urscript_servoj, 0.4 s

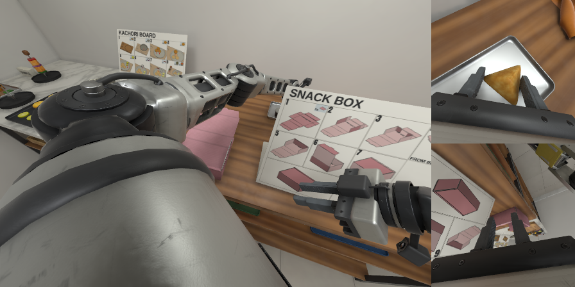R joints 92 30 -101 116 108 -42 -33, 318 58 968, -20 64 -74, -96 -29 0, 30. L joints 78 24 -108 27 -57 30 -24, 730 302 860, 65 -17 -74, -25 -97 0, 65. Torso joints 417. Base. Head 56 49. Camera 83 64 1287, 37 54 -76, 83 -56 0
servoj([1.5990, 0.5290, -1.7675, 2.0168, 1.8918, -0.7371, -0.5722]) # right
rq_move(186) # right
servoj([1.3619, 0.4206, -1.8798, 0.4698, -1.0012, 0.5186, -0.4228]) # left
rq_move(104) # left
set_torso([0.417])
set_base([0.000, 0.000, 0.0000])
set_head([0.9774, 0.8585])

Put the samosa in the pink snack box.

servoj([1.4539, 0.4792, -1.9441, 0.5980, -1.0526, 0.5277, -0.3054]) # left
rq_move(110) # left
